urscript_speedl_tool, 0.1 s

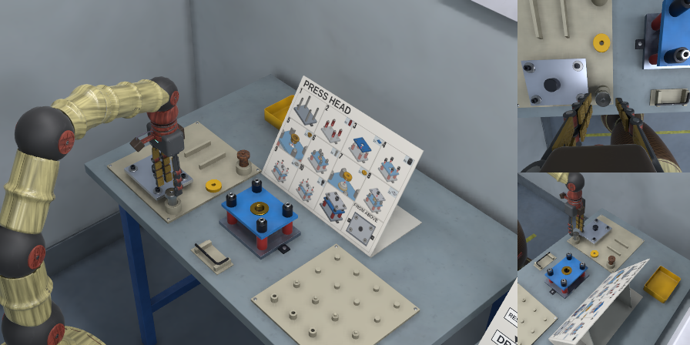R -242 1375 1562, 0 100 0, 65 0 -76, 50. Base. Camera 1470, -1 65 76, 100 1 0

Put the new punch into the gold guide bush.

speedl(in_tool([0.005, -0.007, 0.058, 0.00, 0.00, 0.00]), a=5)
rq_move(159)
set_base([0.000, 0.000, 0.00])
